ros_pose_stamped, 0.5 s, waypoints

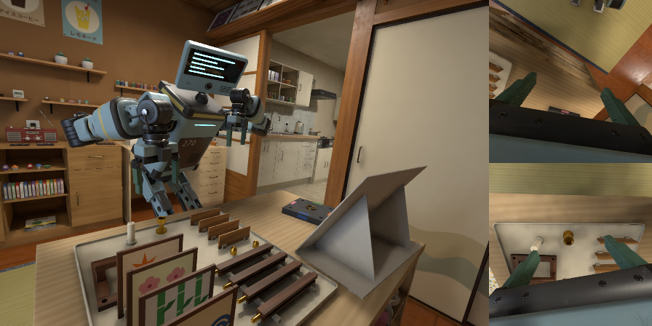R 439 -518 148, 0 6 -100, 8 100 6, 110. L 425 -77 247, 0 0 -100, 0 100 0, 110. Base. Camera 961 -948 360, -48 86 -19, 86 50 9
right_pose: {position: {x: 0.4394, y: -0.5182, z: 0.1483}, orientation: {x: 0.038, y: 0.999, z: 0.028, w: 0.001}}
right_gripper: {position: 0.1100}
left_pose: {position: {x: 0.4253, y: -0.0771, z: 0.2471}, orientation: {x: -0.001, y: 1.000, z: 0.000, w: 0.000}}
left_gripper: {position: 0.1100}
base: {forward: 0.0000, left: 0.0000, turn_left: 0.000}

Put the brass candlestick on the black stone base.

right_pose: {position: {x: 0.4661, y: -0.5227, z: 0.1257}, orientation: {x: 0.026, y: 1.000, z: 0.004, w: -0.002}}
left_pose: {position: {x: 0.4253, y: -0.0770, z: 0.2473}, orientation: {x: -0.001, y: 1.000, z: 0.000, w: 0.000}}
